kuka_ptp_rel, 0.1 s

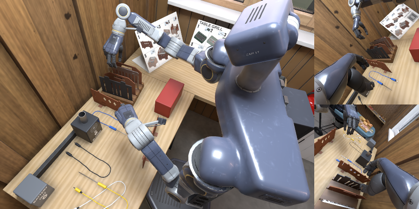R joints 43 74 -46 62 88 -104 -63, 546 -276 1153, -1 0 -100, 19 98 0, 34, tips 15 21 125, 24 71 126, 6 70 126, -10 40 66, -21 39 60. L joints -30 10 11 128 25 -84 -21, 394 -14 1094, 23 -28 -93, -60 71 -36, 49, tips 15 -14 124, 24 -79 125, 7 -77 125, -10 -40 67, -21 -39 60. Torso joints 691. Base. Camera 210 400 1793, 9 -60 -80, -97 -25 8

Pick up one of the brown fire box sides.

R: PTP_REL {A1 -0.32, A2 0.75, A3 -1.44, A4 -1.44, A5 1.59, A6 0.11, A7 -2.05}
R: GRIP(26.6)
R: SET_thumb({thumb_x 0.0, thumb_y -3.4, thumb_z 0.1})
R: SET_index({index_x 0.1, index_y -3.6, index_z 0.1})
R: SET_middle({middle_x 0.0, middle_y -4.1, middle_z 0.1})
L: PTP_REL {A1 1.70, A2 1.80, A3 0.63, A4 -2.22, A5 5.31, A6 -4.20, A7 -5.58}
L: GRIP(39.9)
L: SET_thumb({thumb_x 0.0, thumb_y -2.8, thumb_z 0.0})
L: SET_index({index_x 0.0, index_y 1.5, index_z 0.0})
L: SET_middle({middle_x 0.6, middle_y 1.8, middle_z 0.0})
SET_torso({t1 -1.5})
